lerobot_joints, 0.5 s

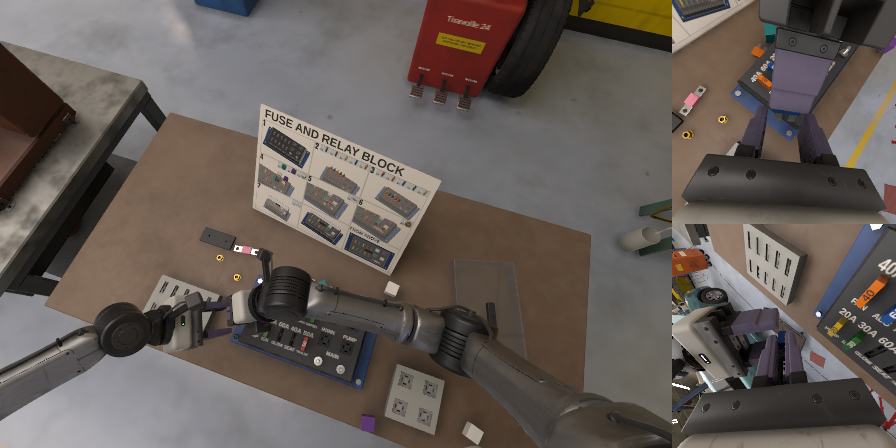R joints 20 5 -63 104 38 -66 67, 314 174 995, 0 70 -71, 0 -71 -70, 8. L joints 40 67 -87 119 94 -30 -62, 314 210 979, 0 -71 -71, -100 0 0, 40. Torso joints 537. Base. Head -11 69. Camera 215 -11 1660, 36 -7 -93, -20 -98 0
{"right_j1.pos": 19.8, "right_j2.pos": 4.8, "right_j3.pos": -62.6, "right_j4.pos": 103.7, "right_j5.pos": 37.7, "right_j6.pos": -66.2, "right_j7.pos": 66.7, "right_grip.pos": 8, "left_j1.pos": 40.4, "left_j2.pos": 67.1, "left_j3.pos": -86.8, "left_j4.pos": 118.6, "left_j5.pos": 93.7, "left_j6.pos": -30.1, "left_j7.pos": -61.5, "left_grip.pos": 43, "t1.pos": 536.8, "forward.pos": 0.0, "left.pos": 0.0, "turn_left.pos": 0.0, "pan.pos": -11.3, "tilt.pos": 68.7}

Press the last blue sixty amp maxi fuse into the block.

{"right_j1.pos": 18.6, "right_j2.pos": 0.9, "right_j3.pos": -65.2, "right_j4.pos": 106.0, "right_j5.pos": 23.3, "right_j6.pos": -98.4, "right_j7.pos": 92.8, "right_grip.pos": 0, "left_j1.pos": 47.9, "left_j2.pos": 64.5, "left_j3.pos": -89.1, "left_j4.pos": 119.4, "left_j5.pos": 76.3, "left_j6.pos": -41.6, "left_j7.pos": -73.2, "left_grip.pos": 44, "t1.pos": 535.7, "forward.pos": 0.0, "left.pos": 0.0, "turn_left.pos": 0.0, "pan.pos": -11.4, "tilt.pos": 68.7}
